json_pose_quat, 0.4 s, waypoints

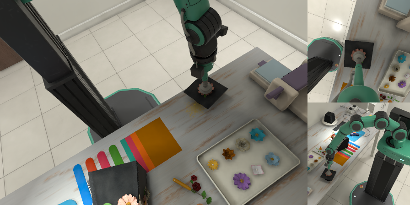R 320 -406 61, 12 1 -99, 39 -92 4, 0. Camera 51 -696 617, 14 53 -84, 85 -49 -17
{"arm": {"position": [0.320, -0.406, 0.061], "rotation": [0.006, 0.978, 0.200, 0.060], "gripper": 0.000}}

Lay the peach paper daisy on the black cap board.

{"arm": {"position": [0.320, -0.406, 0.057], "rotation": [0.009, 0.978, 0.200, 0.061]}}
